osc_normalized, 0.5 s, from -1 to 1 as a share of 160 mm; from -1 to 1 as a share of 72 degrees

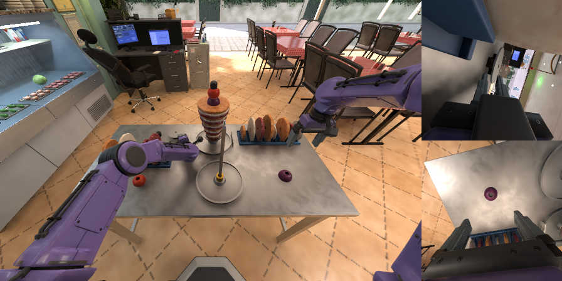R 527 -368 216, 0 0 -100, 0 100 0, 94. L 755 185 27, 86 39 -32, 29 13 95, 20. Base. Head 0 45. Camera 132 0 620, 71 0 -70, 0 -100 0

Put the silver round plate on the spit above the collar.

[0.000, 0.000, 0.000, 0.000, 0.000, 0.000, -1.00, 0.094, 0.046, -0.006, 0.001, -0.006, 0.000, 0.57, 0.000, 0.000, 0.000, 0.000, 0.000]
